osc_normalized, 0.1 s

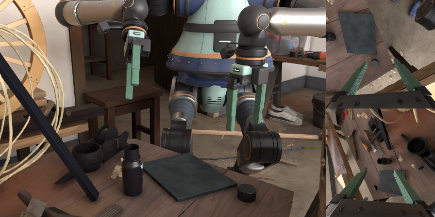R 452 -253 229, 61 4 -79, -75 -30 -59, 80. L 472 16 159, -1 0 -100, -62 79 0, 80. Camera 1155 -125 407, -95 -7 -31, -7 100 0

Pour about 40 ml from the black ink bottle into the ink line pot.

[0.053, 0.005, -0.032, -0.112, -0.078, 0.131, -1.00, 0.048, 0.004, -0.058, 0.001, 0.013, 0.067, -1.00]
